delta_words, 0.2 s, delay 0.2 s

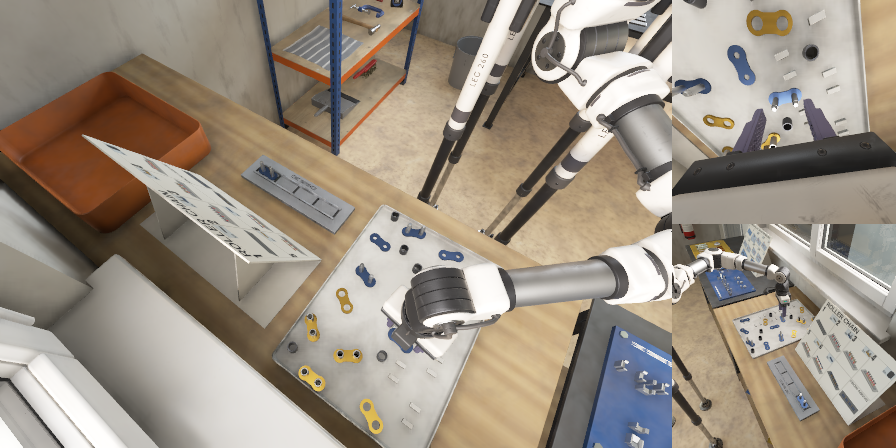R 132 610 124, -1 100 0, 71 1 -71, 54. Base. Camera 1473, 0 86 51, 100 0 0

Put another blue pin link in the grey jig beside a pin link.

R down 3 tipaway 0 B500500500
